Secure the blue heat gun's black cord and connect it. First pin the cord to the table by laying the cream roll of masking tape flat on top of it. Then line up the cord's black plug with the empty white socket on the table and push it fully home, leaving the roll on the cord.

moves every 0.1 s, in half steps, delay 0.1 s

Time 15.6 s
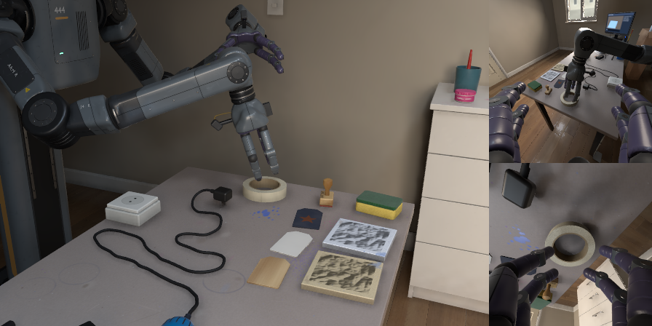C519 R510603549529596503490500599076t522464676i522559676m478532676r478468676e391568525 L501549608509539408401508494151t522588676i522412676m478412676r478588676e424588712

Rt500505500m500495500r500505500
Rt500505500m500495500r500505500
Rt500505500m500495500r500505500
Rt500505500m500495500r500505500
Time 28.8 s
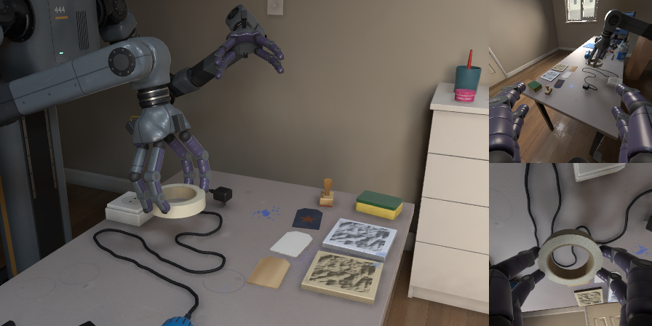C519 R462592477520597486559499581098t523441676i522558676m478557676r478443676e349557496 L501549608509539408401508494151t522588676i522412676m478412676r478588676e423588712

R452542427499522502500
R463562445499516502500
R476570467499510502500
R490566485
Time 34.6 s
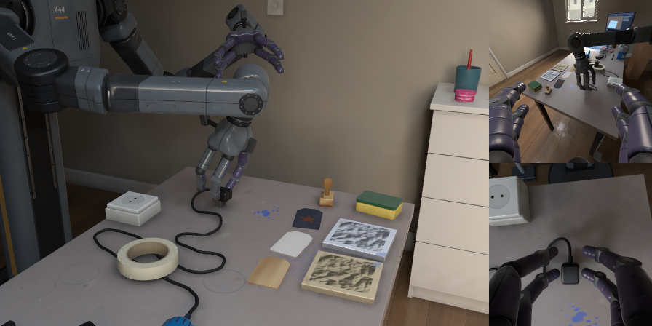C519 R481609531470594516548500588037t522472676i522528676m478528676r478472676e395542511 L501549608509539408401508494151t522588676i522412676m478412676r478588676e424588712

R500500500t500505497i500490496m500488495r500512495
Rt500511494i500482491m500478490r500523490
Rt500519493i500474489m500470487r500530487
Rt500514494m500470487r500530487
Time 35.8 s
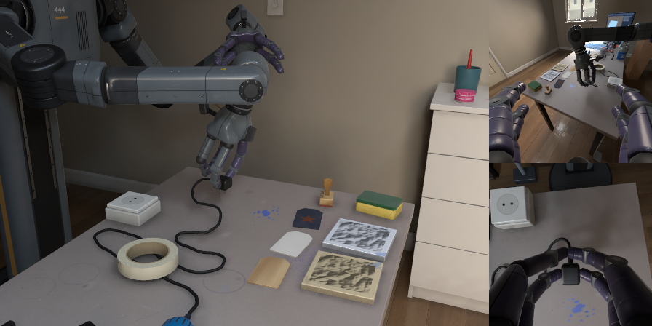C519 R481600531471594516548500588000t522489671i522504668m478523675r478476675e395540509 L501549608509539408401508494151t522588676i522412676m478412676r478588676e423588712

hold
hold
hold
hold
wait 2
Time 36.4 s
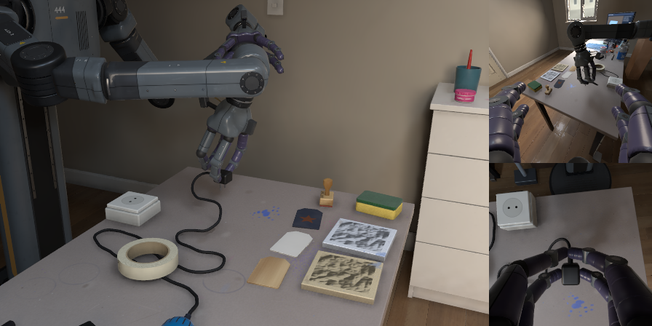C519 R481598531470594516548500588000t522489671i522504668m478523675r478476675e395539509 L501549608509539408401508494151t522588676i522412676m478412676r478588676e424588712

R500498500
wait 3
R492496498503486495500
R486494496504472489500
R481492496505468487500
R480492495506466490500
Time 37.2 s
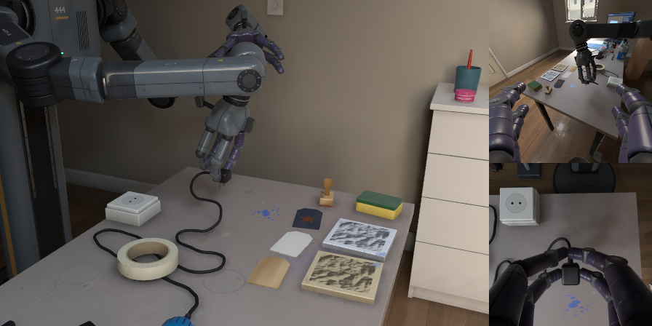C519 R479597530473595515538497592000t522489671i522504668m478523675r478476675e392539507 L501549608509539408401508494151t522588676i522412676m478412676r478588676e424588712

R482494494506466490500
R484494495504466489500
R482492494504468489500
R481492493503468490500
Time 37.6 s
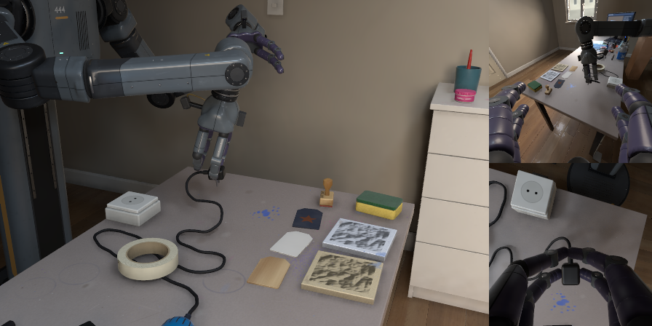C519 R476596529478597512512490599000t522489671i522504668m478523675r478476675e386538502 L501549608509539408401508494151t522588676i522412676m478412676r478588676e423588712

R482494494503466490500
R482494494503466490500
R482494494503466490500
R481494496503466490500
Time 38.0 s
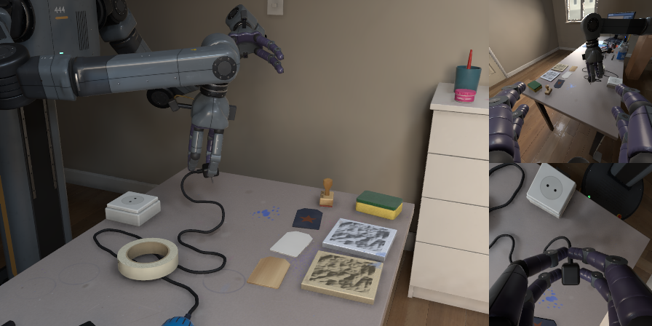C519 R472594528483598510486488598000t522489671i522504668m478523675r478476675e380538498 L501549608509539408401508494151t522588676i522412676m478412676r478588676e423588712

R481496496502466492500
R481496493501466491500
R482496494501466491500
R482496494501466491500
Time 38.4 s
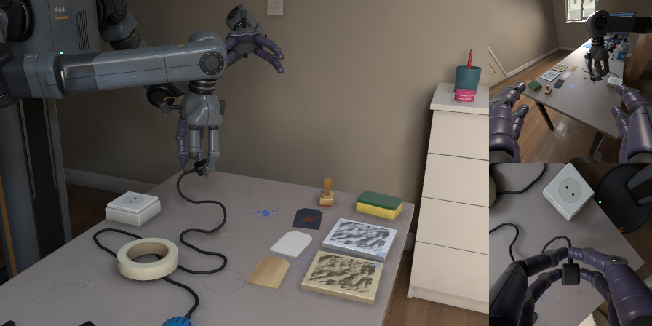C519 R468594526488599507459489591000t522489671i522504668m478523675r478476675e374537495 L501549608509539408401508494151t522588676i522412676m478412676r478588676e424588712

R482496494501466491500
R481496496500466493500
R481496496500466493500
R482496494500466493500
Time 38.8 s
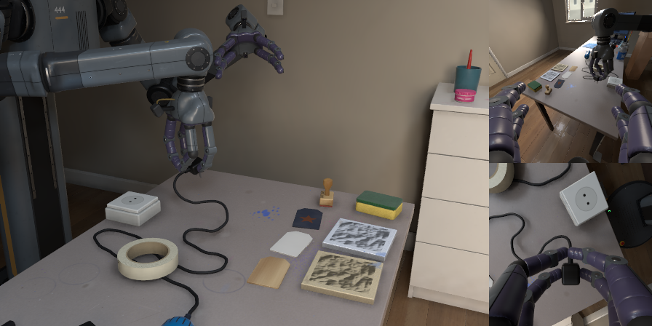C519 R464593525493600505436492576000t522489671i522504668m478523675r478476675e367536492 L501549608509539408401508494151t522588676i522412676m478412676r478588676e423588712

R482496494498466492500
R481498493498466492500
R480498495498466492500
R482498494497466493500
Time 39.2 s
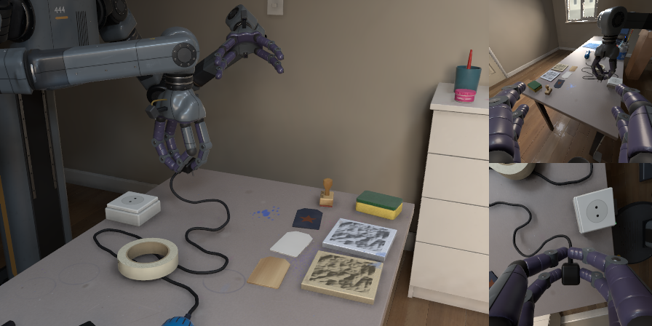C519 R460592524498600502418497557000t522489671i522504668m478523675r478476675e361535490 L501549608509539408401508494151t522588676i522412676m478412676r478588676e424588712

R482498494497466493500
R482500494497466493500
R482498494497466493500
R480498495496466495500
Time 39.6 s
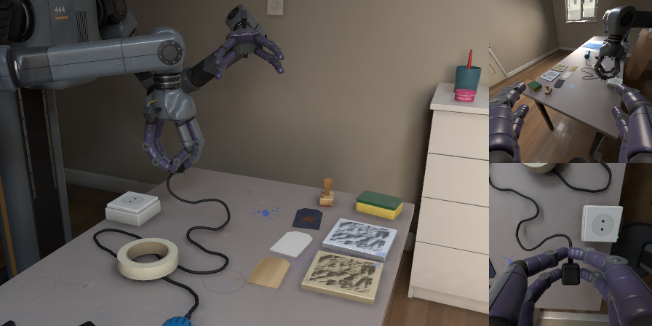C519 R457592522504600500406503533000t522489671i522504668m478523675r478476675e354533488 L501549608509539408401508494151t522588676i522412676m478412676r478588676e424588712

R481498496494466494500
R482500494494466494500
R482500494494466494500
R480500495494466494500
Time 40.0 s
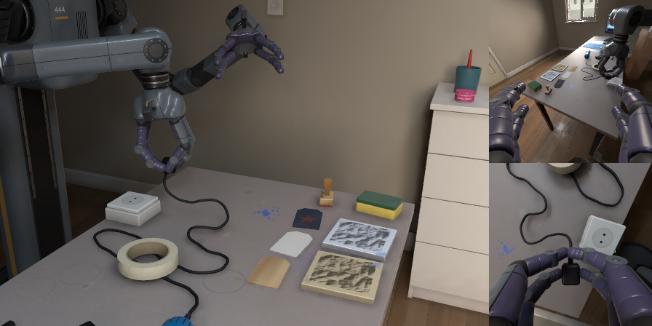C519 R453592521508600497401509506000t522489671i522504668m478523675r478476675e347531487 L501549608509539408401508494151t522588676i522412676m478412676r478588676e424588712

R480500495494466494500
R482500494493466496500
R482500494491466495500
R482500494491466495500
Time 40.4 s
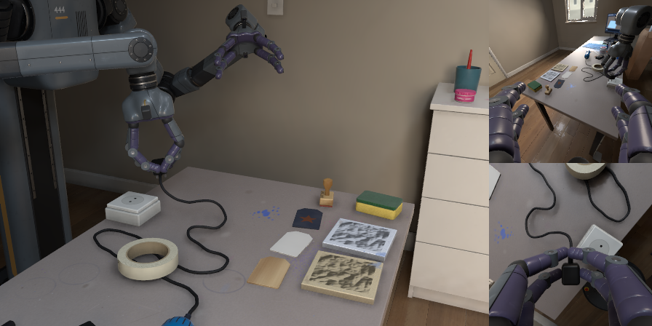C519 R449592520514599495403512479000t522489671i522504668m478523675r478476675e340529486 L501549608509539408401508494151t522588676i522412676m478412676r478588676e424588712

R481500496491466495500
R481500496490466497500
R481502496490468497500
R481502493490468497500
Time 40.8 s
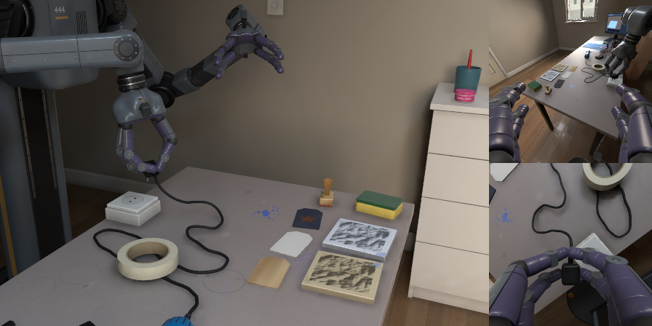C519 R445592519519598492413513453000t522489671i522504668m478523675r478476675e333527486 L501549608509539408401508494151t522588676i522412676m478412676r478588676e424588712

R482502494490466497500
R481502496490466497500
R481504496489466498500
R481504496488466497500
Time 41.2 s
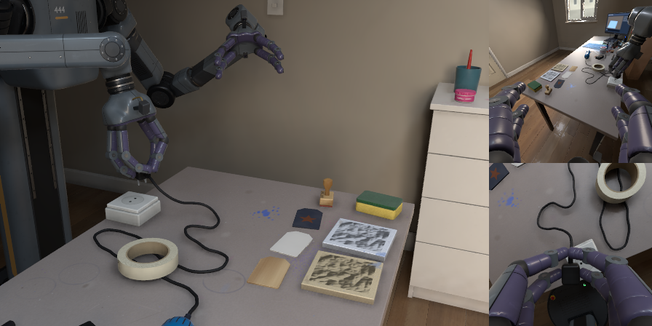C519 R441593517524597490428511432000t522489671i522504668m478523675r478476675e326524486 L501549608509539408401508494151t522588676i522412676m478412676r478588676e424588712

R482504494488468497500
R482504494488468497500
R482506494488468497500
R484506495489470498500
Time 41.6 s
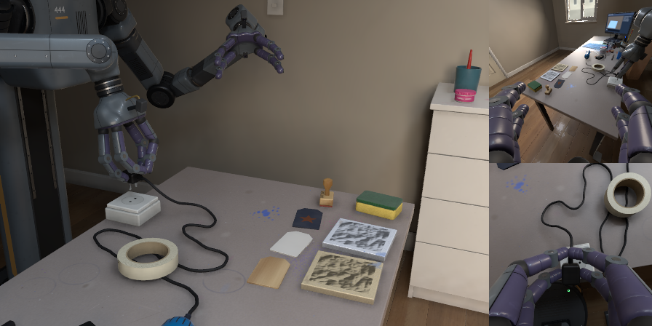C519 R437594516529595487448504415000t522489671i522504668m478523675r478476675e319521487 L501549608509539408401508494151t522588676i522412676m478412676r478588676e423588712

R489504498493482500500
R496502500497494501500
R500500500
hold
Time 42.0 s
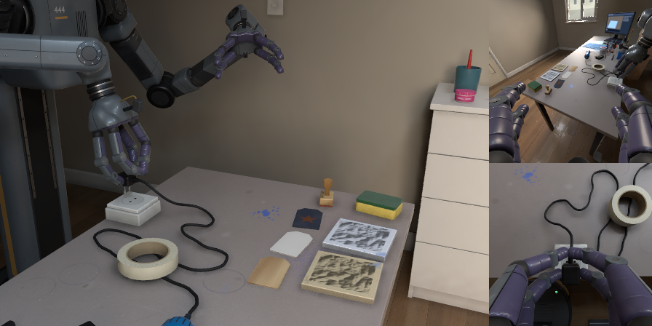C519 R435595515531594486461499408000t522489671i522504668m478523675r478476675e316520488 L501549608509539408401508494151t522588676i522412676m478412676r478588676e423588712

hold
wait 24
R500500500
R507504497
R513508494
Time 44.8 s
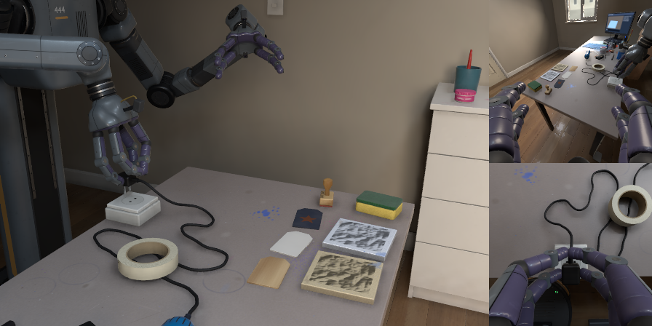C519 R435595515531594486461499408000t522489671i522504668m478523675r478476675e316520488 L501549608509539408401508494151t522588676i522412676m478412676r478588676e423588712

R513510494
R512512496501500498500
R507516497
R501518498
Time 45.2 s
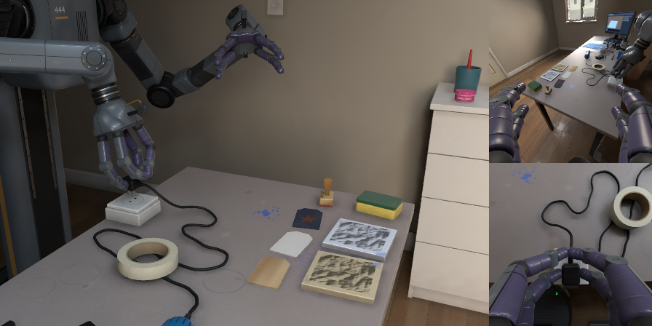C519 R438597514531594486461500408000t522489671i522504668m478523675r478476675e318521487 L501549608509539408401508494151t522588676i522412676m478412676r478588676e423588712

R500516500
R500512500
R500506500
R499504502
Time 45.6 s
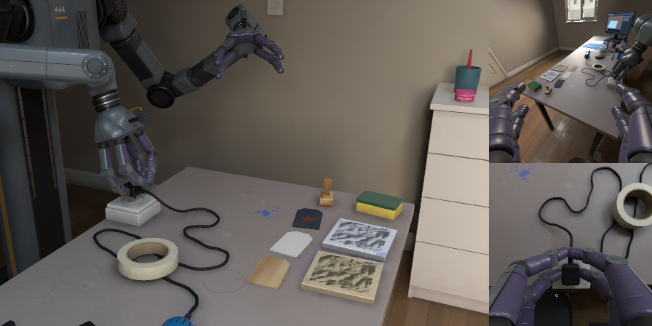C519 R438601514532594486460500408000t522489671i522504668m478523675r478477675e318522487 L501549608509539408401508494151t522588676i522412676m478412676r478588676e423588712

Rm500470487
hold
hold
R500506500
R500512500
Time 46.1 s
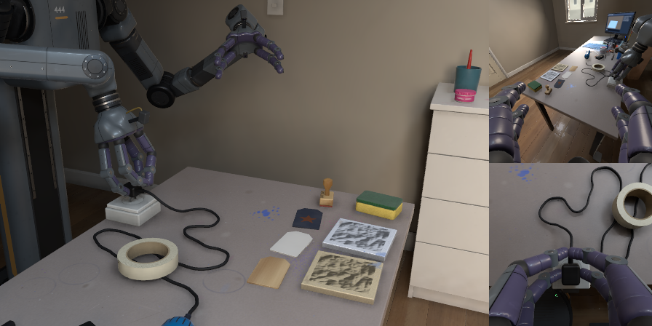C519 R438601514532594486460500408000t522489671i522504668m478523675r478477675e319522487 L501549608509539408401508494151t522588676i522412676m478412676r478588676e423588712

R500516500m500471488
R500518500
R500516500
R499516502
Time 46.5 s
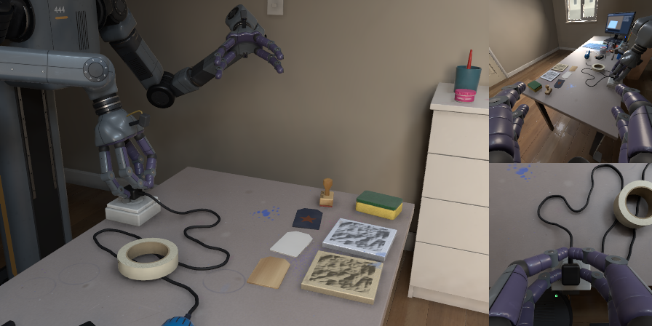C519 R438603514532594486460500408000t522489671i522504668m478523675r478477675e319523487 L501549608509539408401508494151t522588676i522412676m478412676r478588676e423588712

R499520502r500529488
R500524500
R498528499
R497530501
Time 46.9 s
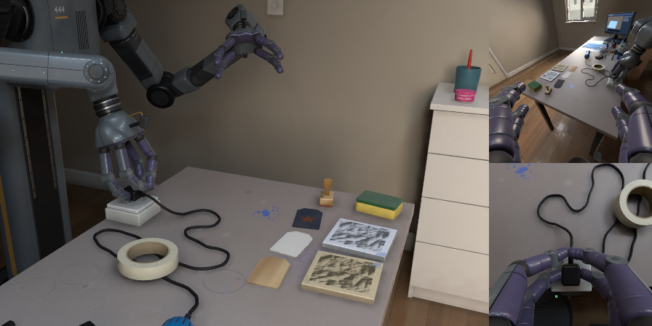C519 R438604514532594486461500408000t522489671i522504668m478523674r478477674e319523487 L501549608509539408401508494151t522588676i522412676m478412676r478588676e423588712

R498530499
R501502498
R498500499
R500504500
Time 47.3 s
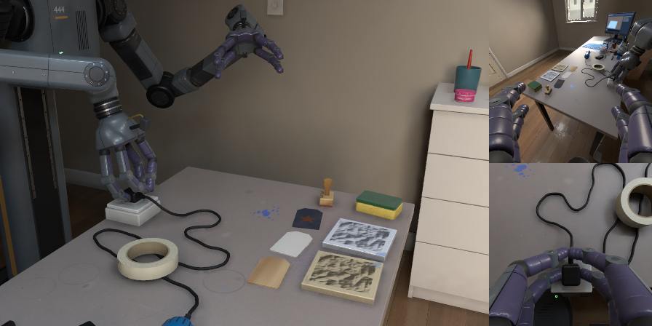C519 R438604514531594486461500408000t522489671i522504668m478524675r478477674e320523487 L501549608509539408401508494151t522588676i522412676m478412676r478588676e423588712

hold
hold
hold
R497502501
R497500501
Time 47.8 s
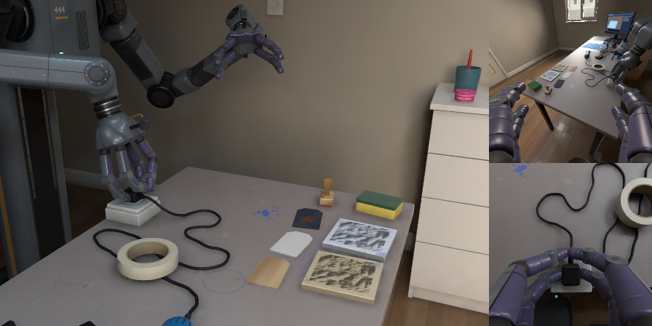C519 R438604514532594486461500408000t522489671i522504668m478524675r478477674e319523487 L501549608509539408401508494151t522588676i522412676m478412676r478588676e424588712

R499498502
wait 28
Ri500494497m500471488r500528489
Rt500497500i500504501m500482493r500517493
Rt500483504i500521506m500501499r500499499
Rt500477505i500532507m500513501r500487501
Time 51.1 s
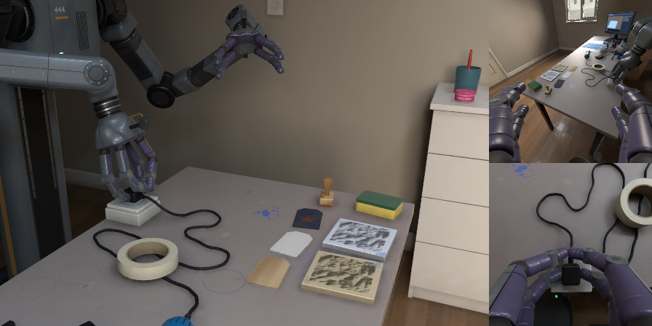C519 R438604514532594486461500408000t522488671i522506669m478524675r478477675e319523487 L501549608509539408401508494151t522588676i522412676m478412676r478588676e423588712

Rt500477504i500529506m500514501r500485501
R498498499t500487502m500514502r500485502
Rm500506501r500494501
Rm500501500
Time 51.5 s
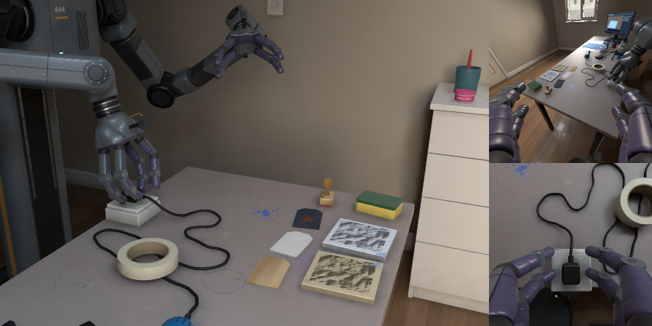C519 R438604514532594486461500408054t522463676i522536676m478538676r478462676e319523487 L501549608509539408401508494151t522588676i522412676m478412676r478588676e423588712

R500494500r500501500
R500476500
R497452501t500495500i500506500m500504500r500496500
R489426507t500494500m500505500r500495500
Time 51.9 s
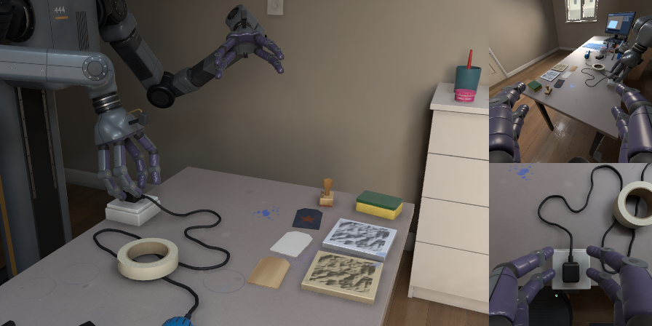C519 R438600514532594486461500408056t522462676i522537676m478538676r478462676e318522487 L501549608509539408401508494151t522588676i522412676m478412676r478588676e423588712

R480412514t500496500r500496500
R474410517t500490500i500510500m500511500r500490500
R468418518t500496500i500505500m500505500r500495500
R472438516t500489500i500512500m500511500r500488500
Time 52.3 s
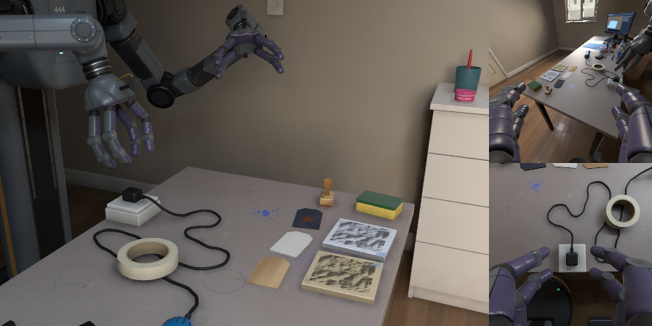C519 R433581517532594486461500408073t522454676i522546676m478546676r478455676e313517489 L501549608509539408401508494151t522588676i522412676m478412676r478588676e423588712

R479462511t500484500i500516500m500516500r500483500
R491482507t500484500i500516500m500516500r500484500
hold
R500500500
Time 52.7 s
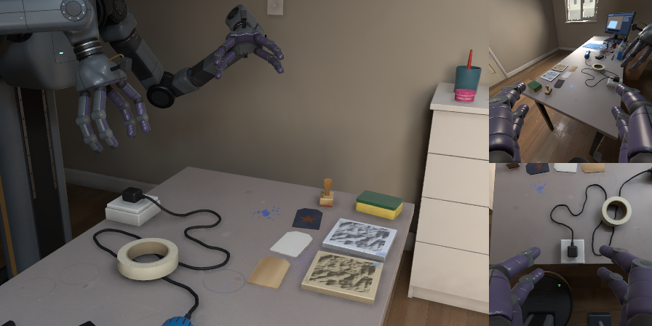C519 R430574519532594486461500408105t522437676i522562676m478562676r478438676e309514490 L501549608509539408401508494151t522588676i522412676m478412676r478588676e423588712

hold
hold
hold
hold
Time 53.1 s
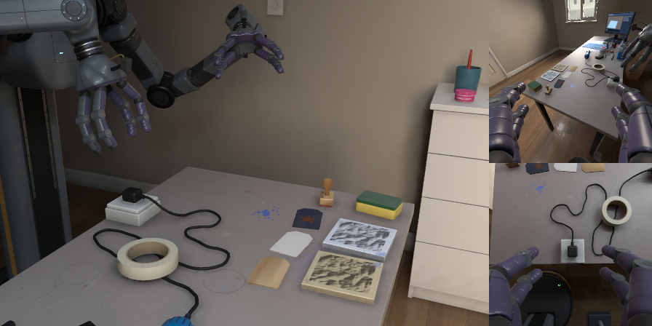C519 R430574519532594486461500408109t522436676i522564676m478564676r478436676e310514490 L501549608509539408401508494151t522588676i522412676m478412676r478588676e423588712

hold
hold
hold
hold
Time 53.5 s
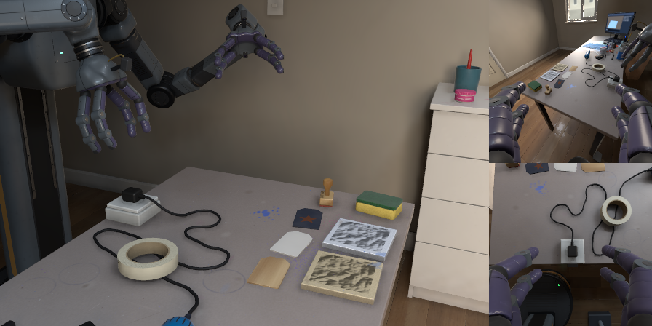C519 R430574519532594486461500408109t522436676i522564676m478564676r478436676e310514490 L501549608509539408401508494151t522588676i522412676m478412676r478588676e423588712

done
